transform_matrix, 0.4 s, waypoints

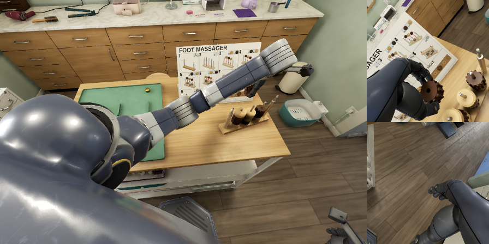R 277 -330 938, -17 12 -98, 80 -56 -21, 96, tips 15 -12 123, 21 106 124, 4 106 125, -13 107 122, -28 104 102. L 621 55 1074, -1 0 -100, -94 -34 0, 41, tips 15 -19 124, 24 -75 125, 6 -74 125, -10 -43 55, -22 -42 51. Base. Head 33 56. Camera 93 39 1497, 47 31 -83, 55 -83 0
right matrix: 0.577 0.799 -0.170 0.277 0.817 -0.565 0.120 -0.330 0.000 -0.208 -0.978 0.938; gripper: 0.096; thumb: 0.015 -0.012 0.123; index: 0.021 0.106 0.124; middle: 0.004 0.106 0.125; ring: -0.013 0.107 0.122; little: -0.028 0.104 0.102
left matrix: 0.339 -0.941 -0.006 0.621 -0.941 -0.339 0.005 0.055 -0.006 0.004 -1.000 1.074; gripper: 0.041; thumb: 0.015 -0.019 0.124; index: 0.024 -0.075 0.125; middle: 0.006 -0.074 0.125; ring: -0.010 -0.043 0.055; little: -0.022 -0.042 0.051
base: 0.000 0.000 0.000
head: 0.584 0.970

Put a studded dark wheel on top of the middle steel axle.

right matrix: 0.577 0.799 -0.170 0.276 0.817 -0.564 0.121 -0.329 0.001 -0.209 -0.978 0.938
left matrix: 0.316 -0.949 -0.003 0.630 -0.949 -0.316 -0.001 0.028 0.000 0.004 -1.000 1.065; gripper: 0.026; thumb: 0.015 -0.030 0.123; index: 0.023 -0.070 0.125; middle: 0.006 -0.069 0.124; ring: -0.010 -0.043 0.056; little: -0.021 -0.042 0.051
base: 0.000 0.000 -0.001
head: 0.583 0.969
